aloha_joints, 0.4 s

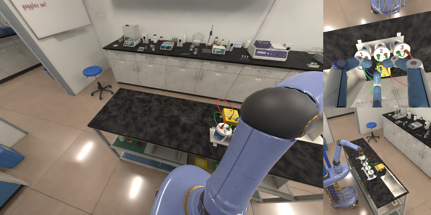R joints -17 20 -68 95 23 76 -105, 412 -245 263, 7 2 -100, 64 77 6, 26, tips 0 -21 133, 18 10 133, -18 11 133. Torso joints 530. Base. Head 15 47. Camera 17 171 704, 66 18 -73, 26 -97 0
[-0.294, 0.355, -1.184, 1.665, 0.408, 1.322, -1.832, 0.19, 0.000, -0.021, 0.133, 0.018, 0.010, 0.133, -0.018, 0.011, 0.133, 0.530, 0.000, 0.000, 0.000, 0.260, 0.821]

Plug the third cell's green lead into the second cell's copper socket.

[-0.258, 0.315, -1.178, 1.547, 0.329, 1.461, -1.896, 0.19, 0.000, -0.021, 0.133, 0.019, 0.011, 0.133, -0.019, 0.011, 0.132, 0.530, 0.000, 0.000, 0.000, 0.259, 0.821]
